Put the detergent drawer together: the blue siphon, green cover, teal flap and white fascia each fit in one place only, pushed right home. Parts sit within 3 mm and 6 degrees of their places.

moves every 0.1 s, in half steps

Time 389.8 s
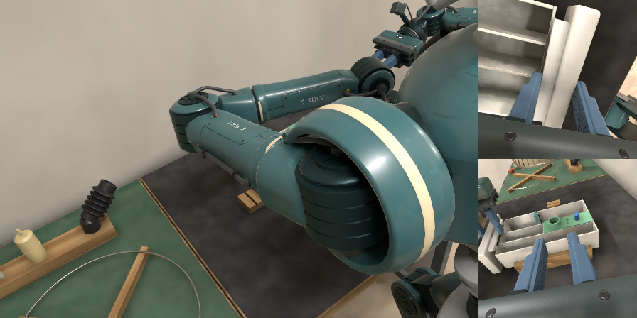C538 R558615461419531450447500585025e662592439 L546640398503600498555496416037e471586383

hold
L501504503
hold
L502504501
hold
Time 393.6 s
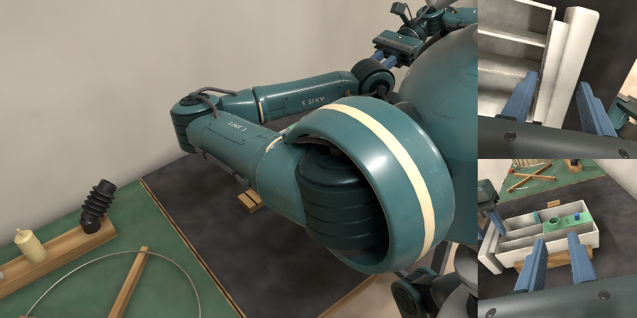C538 R558615461419531450447500585025e662592439 L546641398504600497555496416047e471586383

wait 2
L500498500502500501500
L500494500
L498490499502500501500
L498490499502500501500
L501492498503500502500
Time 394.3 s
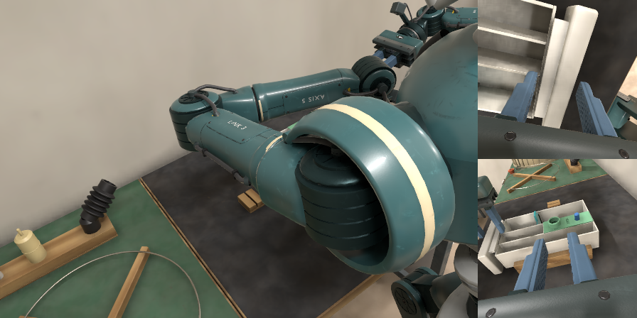C538 R558615461419531450447500585025e662592439 L545639398503600498555497416047e471585383

L503492495
L507494490502500501500
L508496488502500501500
L508500488
L505504492
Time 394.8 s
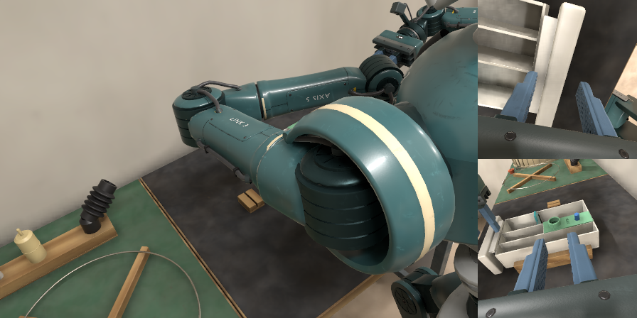C538 R558615461419531450447500585025e662592439 L547638396502600500555500416047e473584384

L504504493
L503504495
hold
hold
hold
L500504500
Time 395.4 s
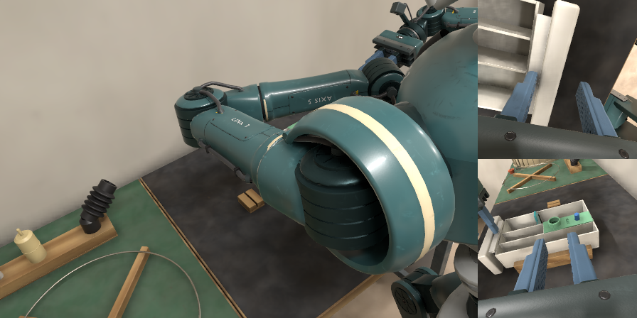C538 R558615461419531450447500585025e662592439 L548639395502600500555499416047e473585384

L500510500
L500514500
L499516502
L500518500
L500518500
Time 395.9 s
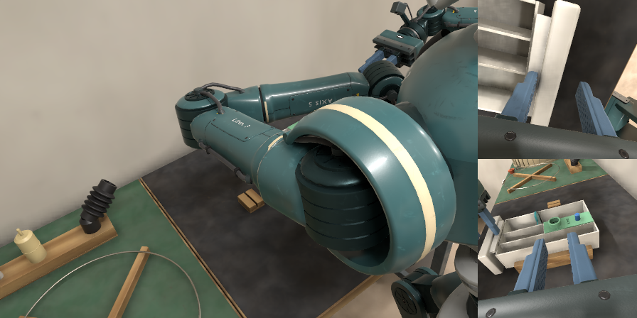C538 R558614461419531450447500585025e662592439 L548640395501600502555501416046e473585384

hold
hold
L500516500
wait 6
L500518500
hold
hold
R499502502500500500540 L500506500495500497540
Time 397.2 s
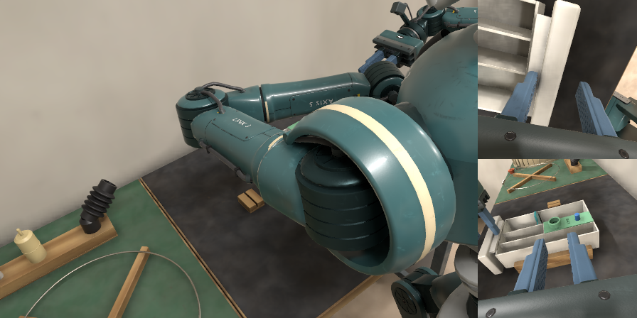C538 R558614461419531450447500585025e662592439 L548640395501600502555501416047e474585385

R499502502500500500540 L500492500495500497540
R500500500500500500540 L498472503497500498540
R500498500500500500540 L500452500497500498539
R500498500500500500540 L497444498497498498500
R500500500500500500540 L491444496498494499500
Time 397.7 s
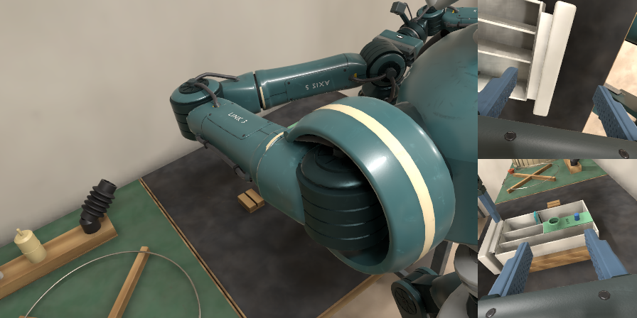C538 R558614461419531450447500585066e662592439 L547629395503600499556497417093e473581385

R500502500500500500539 L476448489498490499500
L462450482498490499500
L449454479500490500500
L445460478500488500500
L446466477499486502500
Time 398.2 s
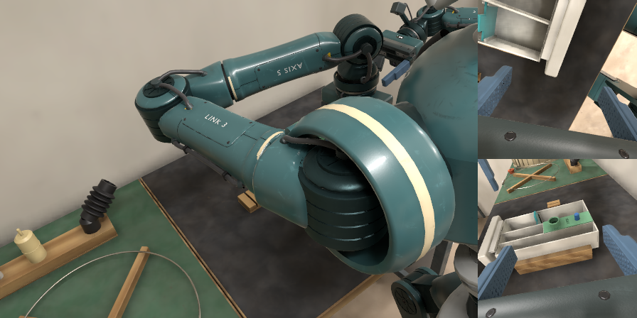C538 R558615461419531450447500585100e662592439 L535617390503600499564497423100e462574377

L449470476499484502500
R500500500 L448474478499482502500
L446478480499482502500
L446480477500482500500
L444480476500482500500
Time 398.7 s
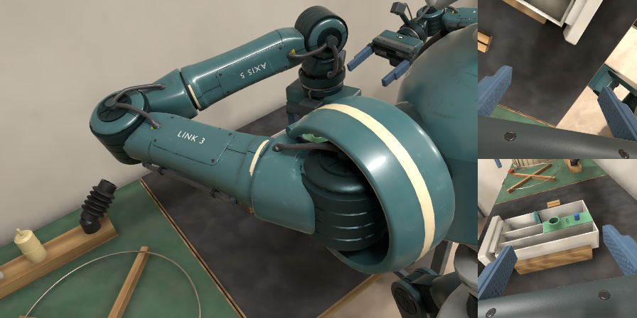C538 R558615461419531450448500585100e662592439 L520610383503600500576497435100e451571362

L449486476499484502500
L456490479499488502500
L468496487500490500500
L478498490500494500500
L489500495499496502500
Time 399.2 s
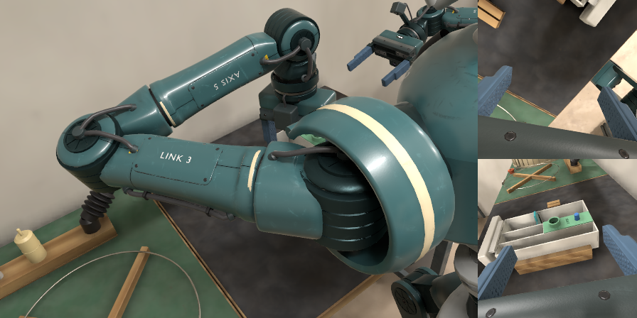C538 R558615461419531450448500585100e662592439 L511608379503600500582497443100e444571349

hold
hold
hold
hold
hold
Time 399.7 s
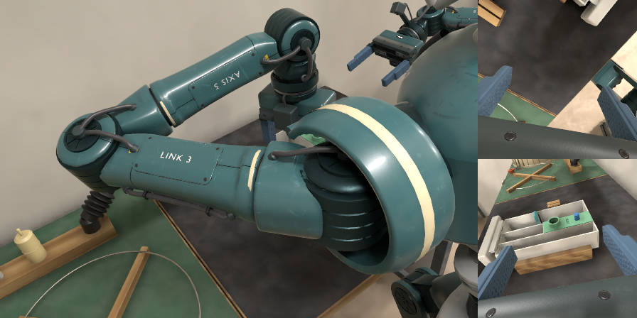C538 R558615461419531450447500585100e662592439 L511608379502600499582498443100e444571349

hold
hold
hold
hold
hold
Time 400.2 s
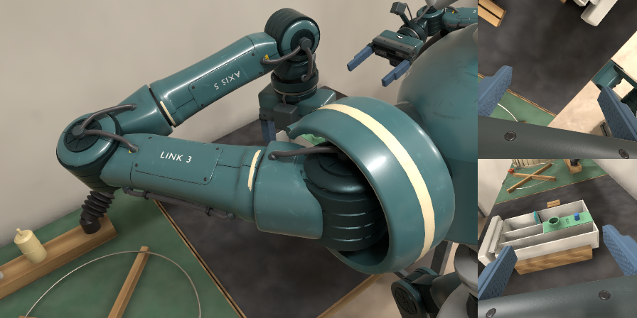C538 R558615461419531450447500585100e662592439 L511608379502600499582498443100e444571349

done
